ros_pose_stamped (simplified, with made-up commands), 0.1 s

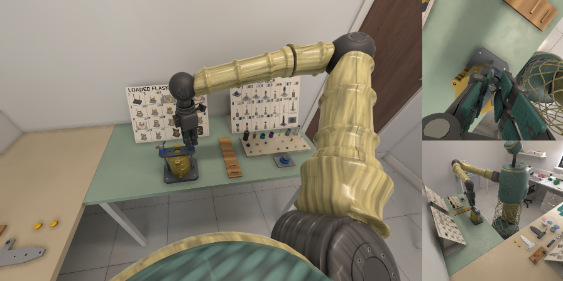R 571 -243 979, 0 -1 -100, -99 14 0, 16. Base. Head -33 44. Camera 119 -46 1449, 60 -40 -70, -55 -83 0
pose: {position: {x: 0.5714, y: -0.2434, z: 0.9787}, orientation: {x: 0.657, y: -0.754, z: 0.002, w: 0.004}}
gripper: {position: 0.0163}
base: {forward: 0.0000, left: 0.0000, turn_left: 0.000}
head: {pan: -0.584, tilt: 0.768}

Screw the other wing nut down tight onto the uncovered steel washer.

pose: {position: {x: 0.5705, y: -0.2437, z: 0.9793}, orientation: {x: 0.636, y: -0.772, z: 0.005, w: 0.004}}
gripper: {position: 0.0000}
base: {forward: -0.0001, left: 0.0000, turn_left: 0.000}
head: {pan: -0.581, tilt: 0.768}
